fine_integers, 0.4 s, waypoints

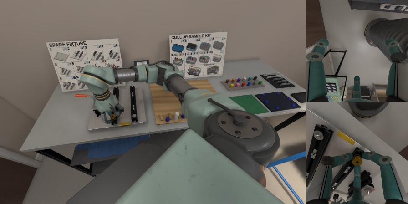R 457 -126 69, 0 0 -100, 49 87 0, 28, tips 0 -21 145, 21 11 146, -18 11 145. L 307 334 323, 0 0 -100, 0 -100 0, 142, tips 0 82 147, 71 -41 147, -71 -41 147. Base. Head -43 49. Camera 82 -52 552, 48 -45 -75, -68 -74 0
45682,-12560,6852,7900,30390,-64,2825,0,-2119,14529,2071,1103,14603,-1845,1146,14539,30694,33356,32318,31391,39,-10,14210,0,8201,14656,7110,-4105,14652,-7109,-4105,14653,0,0,0,-7440,8511

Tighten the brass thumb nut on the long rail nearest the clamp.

45803,-12485,7061,1756,31358,-77,3240,0,-2424,14628,2173,1206,14603,-2052,1250,14621,30710,33385,32302,31399,39,6,14210,0,8202,14656,7110,-4105,14652,-7109,-4105,14653,1,16,11,-7356,8510
